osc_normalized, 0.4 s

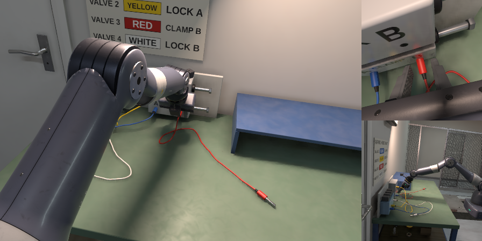R 813 -83 52, 56 0 -83, 0 -100 0, 34. Base. Camera 34 -210 555, 82 13 -56, 19 -98 6

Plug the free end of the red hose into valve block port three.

[-0.085, -0.015, 0.264, 0.000, 0.002, -0.028, 0.38, 0.000, 0.000, 0.000]
